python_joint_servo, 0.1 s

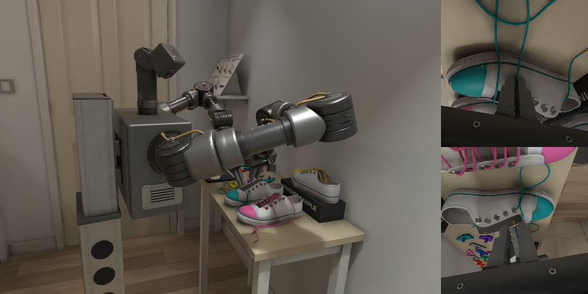R joints 113 33 -99 131 -54 5 100, 427 -73 143, 11 46 -88, -99 -2 -13, 12. L joints 112 22 -115 128 -42 -11 -79, 444 41 68, 19 -43 -88, 98 2 20, 4. Torso joints 609. Base. Camera -154 -898 507, 45 86 -25, 89 -46 4
right.servo_j([1.979, 0.569, -1.729, 2.282, -0.936, 0.095, 1.750])
right.gripper.move(0.012)
left.servo_j([1.955, 0.385, -2.007, 2.235, -0.735, -0.186, -1.382])
left.gripper.move(0.004)
torso.move(0.609)
base.move(0.000, 0.000, 0.000)

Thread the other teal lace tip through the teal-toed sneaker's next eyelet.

right.servo_j([1.945, 0.390, -1.763, 2.232, -0.961, -0.041, 1.814])
left.servo_j([1.853, 0.526, -1.995, 2.252, -0.587, -0.231, -1.574])
left.gripper.move(0.006)
